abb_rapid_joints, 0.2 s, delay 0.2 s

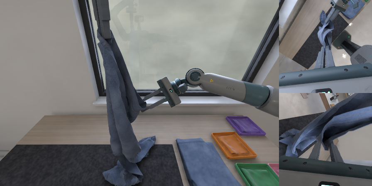R joints 89 44 -83 106 -55 48 -97, 580 -12 467, -4 84 -54, 56 47 69, 29. L joints 137 20 -91 74 131 -114 -158, 516 98 778, 0 0 -100, -66 -75 0, 4. Torso joints 862. Base. Head 0 32. Camera 147 -1 809, 85 0 -53, 0 -100 0
T_ROB_R: MoveAbsJ [88.6,43.6,-82.9,106.3,-54.7,48.0,-96.7], vmax, fine, tool0;
T_ROB_R: g_MoveTo 29.3;
T_ROB_L: MoveAbsJ [137.0,19.8,-90.8,74.2,130.8,-114.4,-158.0], vmax, fine, tool0;
T_ROB_L: g_MoveTo 3.6;
Set_torso [861.5];
Set_base [0.0,0.0,0.0];
Set_head [0.0,31.6];

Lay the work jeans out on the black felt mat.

T_ROB_R: MoveAbsJ [88.5,43.7,-82.9,106.6,-54.9,47.9,-96.7], vmax, fine, tool0;
T_ROB_R: g_MoveTo 29.5;
T_ROB_L: MoveAbsJ [137.1,19.7,-90.7,74.0,130.8,-114.6,-158.2], vmax, fine, tool0;
T_ROB_L: g_MoveTo 0.0;
Set_base [0.0,-0.1,0.0];
Set_head [0.0,31.7];
